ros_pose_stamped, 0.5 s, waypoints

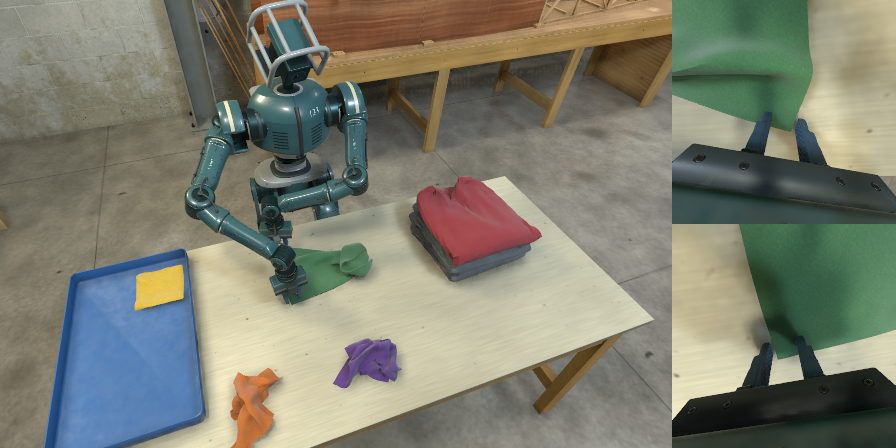R 520 -155 814, 0 7 -100, -8 99 7, 34. L 290 -140 814, 3 6 -100, -35 -94 -7, 34. Base. Camera 1317 -288 1938, -67 24 -70, 34 94 0
right_pose: {position: {x: 0.5205, y: -0.1552, z: 0.8141}, orientation: {x: -0.042, y: 0.999, z: 0.034, w: 0.002}}
right_gripper: {position: 0.0336}
left_pose: {position: {x: 0.2904, y: -0.1402, z: 0.8141}, orientation: {x: -0.984, y: 0.176, z: -0.007, w: 0.033}}
left_gripper: {position: 0.0337}
base: {forward: 0.0000, left: 0.0000, turn_left: 0.000}

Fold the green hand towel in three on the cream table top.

right_pose: {position: {x: 0.5206, y: -0.1489, z: 0.8121}, orientation: {x: -0.041, y: 0.999, z: 0.032, w: 0.001}}
right_gripper: {position: 0.0218}
left_pose: {position: {x: 0.2931, y: -0.1327, z: 0.8121}, orientation: {x: -0.984, y: 0.175, z: -0.004, w: 0.034}}
left_gripper: {position: 0.0222}
base: {forward: 0.0000, left: -0.0002, turn_left: 0.000}
